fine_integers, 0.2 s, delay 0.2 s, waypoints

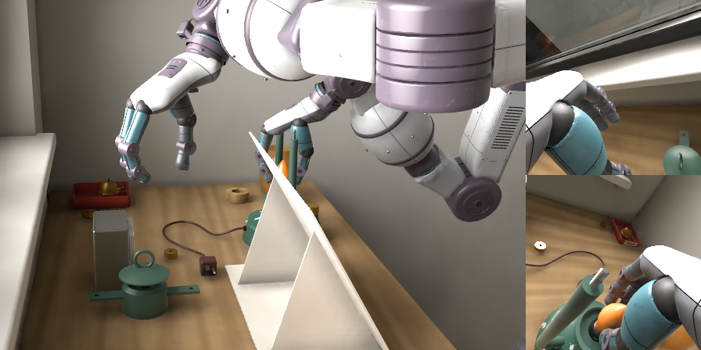R 509 -278 141, 0 0 -100, 85 -53 0, 32, tips 20 32 153, 33 85 154, 9 84 154. L 749 75 272, 0 0 -100, -76 -65 0, 61, tips 21 -17 153, 33 -99 155, 9 -99 154. Base. Camera 724 1145 598, -11 -95 -30, -99 11 3
50904,-27756,14121,27471,15147,-30,3227,2032,3157,15284,3336,8453,15448,874,8395,15400,74926,7530,27195,28483,-13201,-11,6134,2113,-1711,15298,3337,-9906,15451,933,-9864,15395,0,0,0

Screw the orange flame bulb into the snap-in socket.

50814,-27863,14052,21053,23314,36,4765,2104,2221,15294,3341,9343,15454,864,9363,15407,74925,7480,27221,28408,-13331,-75,6172,2121,-1698,15298,3334,-9898,15442,931,-9858,15389,39,-16,0
